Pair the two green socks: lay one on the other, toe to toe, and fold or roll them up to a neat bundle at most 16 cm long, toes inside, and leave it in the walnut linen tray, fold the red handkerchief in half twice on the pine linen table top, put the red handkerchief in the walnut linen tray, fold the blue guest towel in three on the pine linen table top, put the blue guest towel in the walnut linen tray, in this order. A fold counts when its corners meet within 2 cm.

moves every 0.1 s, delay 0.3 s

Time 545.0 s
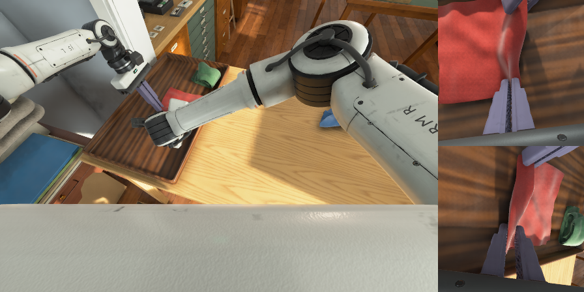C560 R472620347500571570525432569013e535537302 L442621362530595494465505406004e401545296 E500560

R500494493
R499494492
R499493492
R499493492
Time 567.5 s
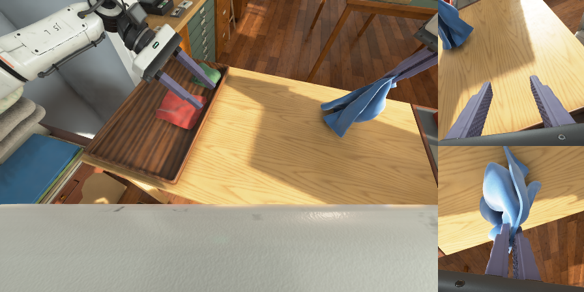C560 R620576351503592539430474566007e632523251 L489581336573563474451521415061e397546294 E500560

R476478492501507508500
R474479492501507509500
R473480491502508510500e500496494
R471480491502509510500
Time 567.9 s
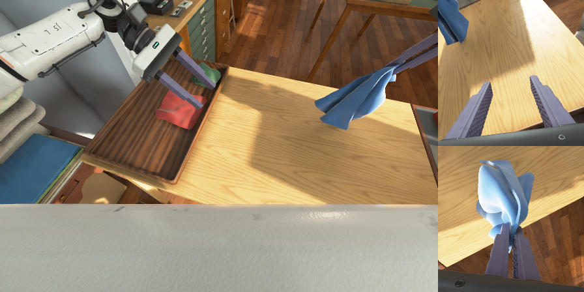C560 R610566347497591541441465573007e632522249 L489581336573563474451521415061e397546294 E500560

R469479491502509510500
R467479491501508511500
R466479490501508511500
R464479490502509510500
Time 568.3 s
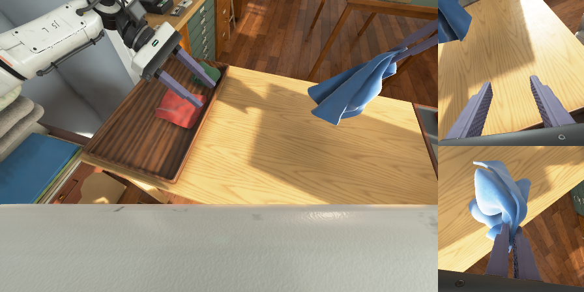C560 R599556342490589544455456578007e632519248 L490579336573563474451521415061e397545294 E500560

R464479490502509510500
R464480491502508510500
R466482493502508510500e497489502
R470483494502509510500
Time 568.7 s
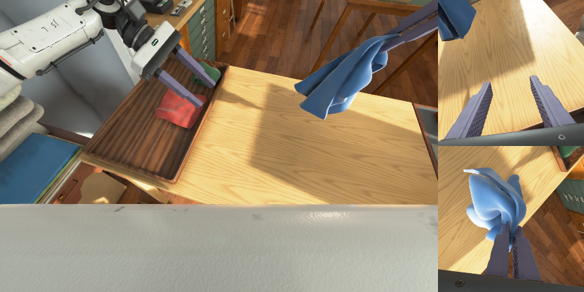C560 R584547338483586549473449581007e632517248 L489579336573563474451521415061e397545294 E500560

R473485494501509511500
R476488494501508511500
R481490496502508509500
R489493498502505506500
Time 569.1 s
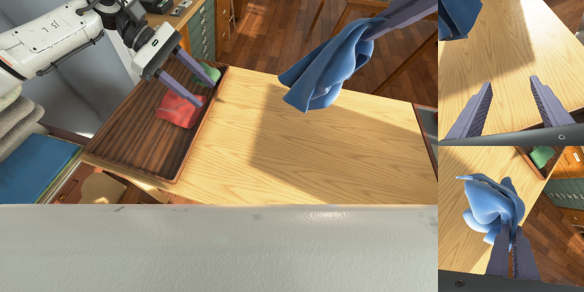C560 R570540334478581554491443582007e631513249 L490580336573563474451521415061e397545294 E500560

R496497499
hold
hold
hold
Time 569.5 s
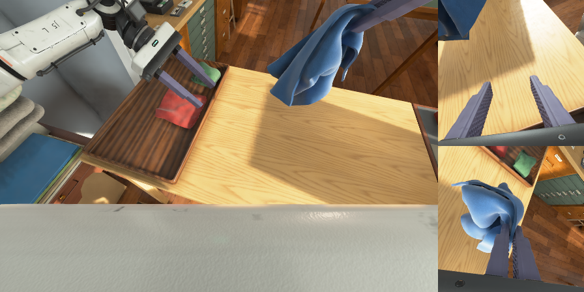C560 R562536332474577558507441581007e630512249 L490580336573563474451521415061e397545294 E500560

hold
E498498
E482482
E457454
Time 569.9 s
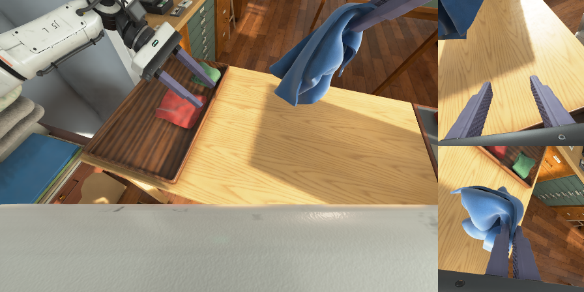C560 R562536332473577558507441581007e630512249 L490580336573563474451521415061e397545294 E500560

E432426
E422414
E432425
E457453
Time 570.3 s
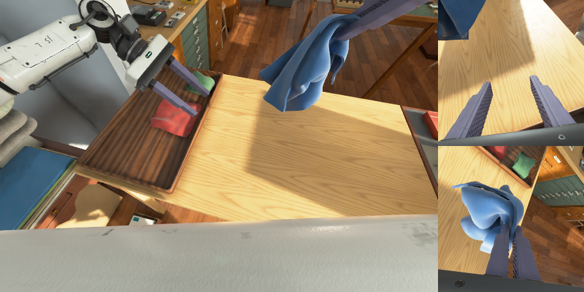C556 R555537335469577556502441581007e629513257 L483581334574563479457521412061e393546286 E496556

hold
hold
hold
hold
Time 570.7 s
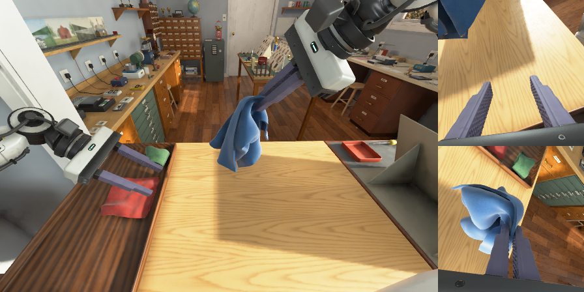C538 R523543343454577545478441578007e616519290 L454587322577563501484521404061e382553250 E479537

hold
hold
hold
hold
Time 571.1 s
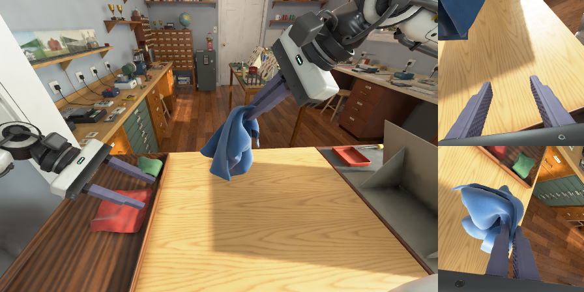C536 R520544344453577544476441577007e615520293 L452588321577563503486521403061e382553247 E478536

hold
hold
hold
hold
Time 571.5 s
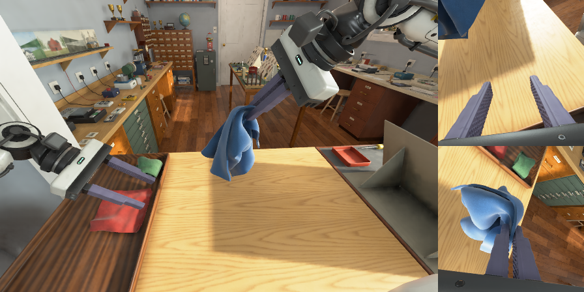C536 R520544344453577544476441577007e615520293 L452588321577563503486521403061e382553247 E478536

hold
hold
hold
hold
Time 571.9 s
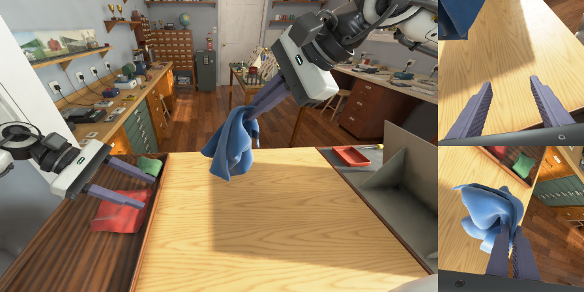C536 R520544344453577544476441577007e615520293 L452588321577563503486521403061e382553247 E478536

hold
hold
hold
hold
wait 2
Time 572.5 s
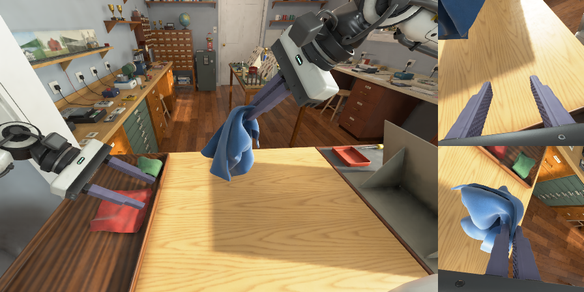C536 R520544344453577544476441577007e615520293 L452588321577563503486521403061e382553247 E478536

R502500499496504501500 L502498502499500497503
R504500498493508500500 L505497505497499493497
R504500498492509500500 L506497506497498492500
R504500498492509500500 L506496506497498492500
R505500498492509500500 L506495506497498493506
R505499498492509500500 L506496506498498493500
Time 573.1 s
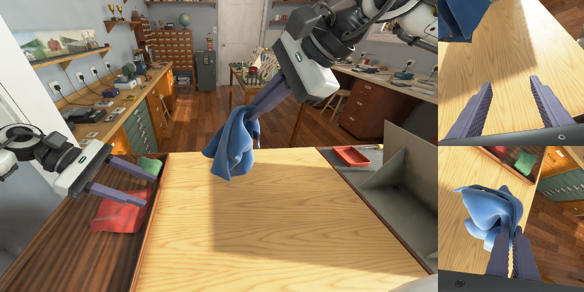C536 R521544343456580542482447583007e614519293 L453587322581558502488519403061e383555248 E478536

R504500497492509500500 L505495506498498492500
R504500497492509500500 L505495506497498492500
R504500497492509500500 L505496506497498492500
R505500498491509500500 L505496507498498493497
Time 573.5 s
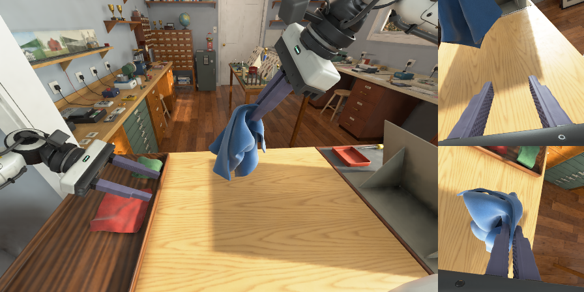C536 R523544342461584537494457590007e612517294 L455585325587549502493516402057e385558249 E478536

R504500498491509499500 L505495507498498493500
R504501497492509499500 L505495506497498492500
R504500497492509500500e497493500 L504496506497498492500
R504499497492509500500 L505495506498498492500
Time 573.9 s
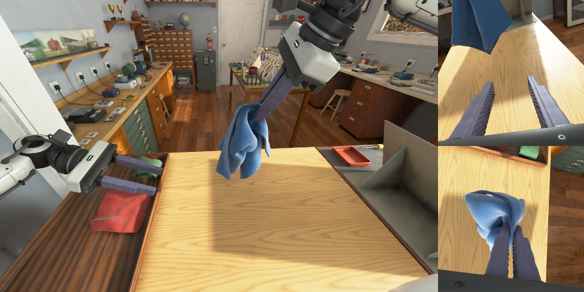C536 R525544340466589531506469595007e610514295 L457583328592539503498513401054e387561251 E478536

R504499497492509500500 L505495506498498493500
R504500497492508500500 L505496507497498493497
R504501498492508500500 L505495507497498492507
R504501498492508500500 L505496506498498493500
